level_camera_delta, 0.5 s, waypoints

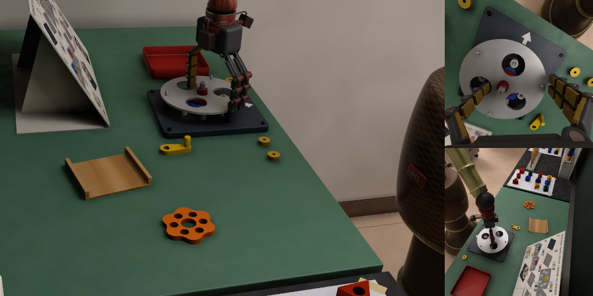R 35 638 1294, 0 100 0, 73 0 -69, 127. Camera 693, 4 51 86, 100 -9 0

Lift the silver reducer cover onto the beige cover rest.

R501500500500500500484
